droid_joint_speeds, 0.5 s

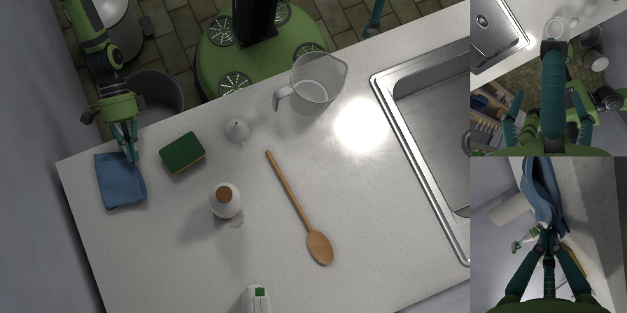R joints 73 115 -113 114 109 18 -122, 395 -551 939, 92 -13 -38, -39 -7 -92, 3. L joints 143 -13 -108 35 145 -116 53, 409 -61 1323, 0 0 -100, 0 -100 0, 102. Torso joints 726. Camera 711 -426 2055, -20 8 -98, 39 92 0

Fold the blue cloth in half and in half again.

[-0.14, 0.02, 0.07, 0.02, -0.11, 0.07, -0.75, 1.00, 0.00, 0.02, 0.00, 0.05, 0.00, 0.02, 0.01, 0.00, 0.005]
